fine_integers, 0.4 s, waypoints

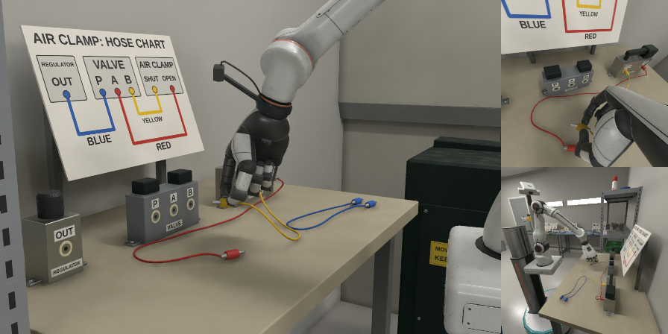R 565 23 80, 6 44 -90, 54 -77 -34, 0, tips 24 50 154, 29 79 156, 9 64 89, -14 61 79, -31 60 72. Base. Camera 190 891 338, 35 -92 -19, -93 -36 0
56536,2340,7954,-26077,-7461,-2579,7,2394,5050,15390,2878,7948,15631,919,6425,8871,-1418,6085,7915,-3146,5990,7194,0,0,0

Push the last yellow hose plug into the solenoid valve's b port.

58609,-2610,6900,-28450,-1967,-4005,48,2746,6803,14573,2939,6314,14713,921,6377,8922,-1459,6087,7906,-3063,5935,7230,9,2,0
